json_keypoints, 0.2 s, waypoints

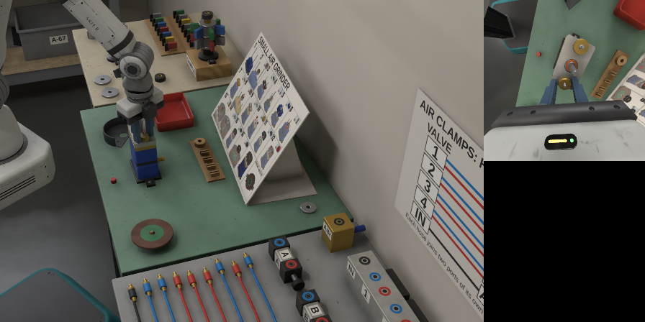R 320 -286 145, 4 7 -100, 100 -5 4, 30. Base. Camera -528 -1378 1128, 59 52 -62, 67 -74 1
{"arm": {"points": [314.8, -294.0, 265.0, 294.9, -284.9, 144.4, 344.5, -287.3, 146.3]}, "base": [0.0, 0.0, 0.000]}

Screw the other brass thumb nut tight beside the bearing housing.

{"arm": {"points": [314.6, -293.8, 265.8, 296.8, -295.5, 144.6, 342.7, -276.7, 147.8]}, "base": [0.2, 0.0, 0.000]}
